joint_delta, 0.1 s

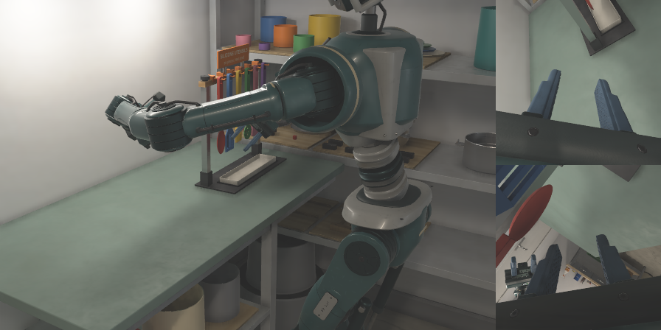R joints 57 60 -77 104 -65 36 -111, 466 -129 159, 22 80 -56, -69 -28 -67, 42. L joints 73 47 -81 79 -49 53 -119, 564 134 226, 15 -82 -55, -71 30 -64, 42. Torso joints 437. Base. Camera -474 1318 694, 50 -80 -33, -84 -53 0

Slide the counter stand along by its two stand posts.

R403501537488566400435500 L459477501536500372566500 B500500500
